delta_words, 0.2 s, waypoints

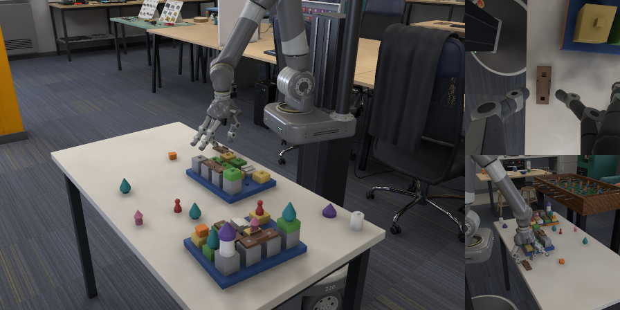R -37 635 1525, 1 100 0, -77 0 -64, 50, tips 0 -38 176, 30 125 157, 0 36 178, -30 122 160. Base. Camera 684, 0 42 91, 100 0 0

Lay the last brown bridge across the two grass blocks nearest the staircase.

R left 1 down 6 near 1 open 1t500500500i500500500m500500500r500504496 B500500500
